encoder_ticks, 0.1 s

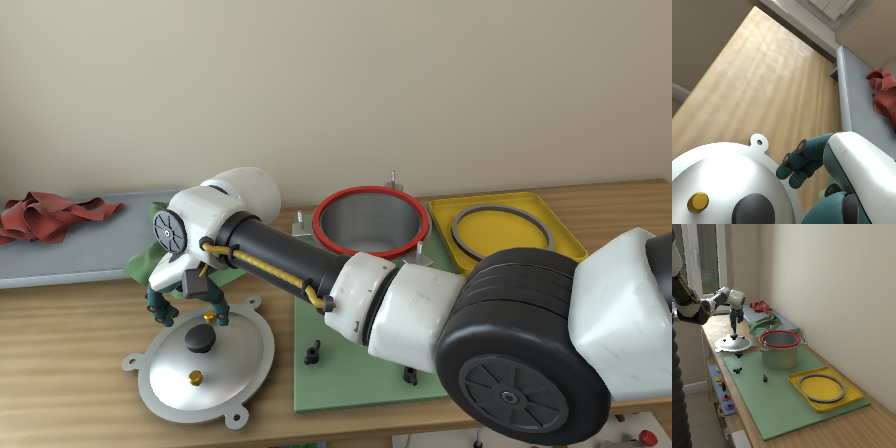R joints 35 -6 59 11 -61 -27, 619 -128 873, 0 0 -100, 89 45 -1, 64, tips 15 7 124, 24 86 125, 7 86 125, -10 40 66, -21 39 59. Torso joints 455. Base. Camera 233 46 1321, 46 -63 -62, -83 -56 -5
2446,1979,2720,2169,1358,1740,64,15,7,124,24,86,125,7,86,125,-10,40,66,-21,39,59,455,0,0,2048

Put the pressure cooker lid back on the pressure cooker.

2450,1977,2711,2173,1364,1734,64,15,7,124,24,87,125,7,86,125,-10,40,66,-21,39,59,455,0,0,2048
